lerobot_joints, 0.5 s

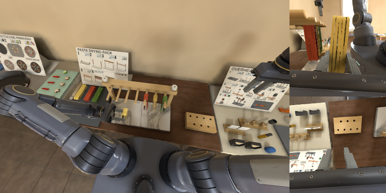R joints 64 7 57 81 -25 92 -9, 386 -398 372, 0 0 -100, 0 100 0, 30. L joints 65 50 23 120 29 78 15, 270 171 159, -7 -99 11, -99 5 -14, 37. Torso joints 530. Base. Camera 42 12 732, 55 9 -83, 16 -99 0
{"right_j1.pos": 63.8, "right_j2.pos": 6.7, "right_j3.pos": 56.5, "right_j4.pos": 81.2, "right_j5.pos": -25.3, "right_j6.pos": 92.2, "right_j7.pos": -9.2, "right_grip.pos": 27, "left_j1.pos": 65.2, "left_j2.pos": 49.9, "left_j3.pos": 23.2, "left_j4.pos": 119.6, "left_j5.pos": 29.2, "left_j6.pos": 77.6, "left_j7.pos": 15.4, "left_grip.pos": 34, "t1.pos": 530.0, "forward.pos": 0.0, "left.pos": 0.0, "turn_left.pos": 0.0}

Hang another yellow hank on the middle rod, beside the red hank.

{"right_j1.pos": 63.9, "right_j2.pos": 6.6, "right_j3.pos": 56.5, "right_j4.pos": 81.3, "right_j5.pos": -25.2, "right_j6.pos": 92.2, "right_j7.pos": -9.3, "right_grip.pos": 27, "left_j1.pos": 62.2, "left_j2.pos": 61.8, "left_j3.pos": 25.7, "left_j4.pos": 122.3, "left_j5.pos": 37.3, "left_j6.pos": 71.3, "left_j7.pos": 16.4, "left_grip.pos": 30, "t1.pos": 530.0, "forward.pos": 0.0, "left.pos": 0.1, "turn_left.pos": 0.0}
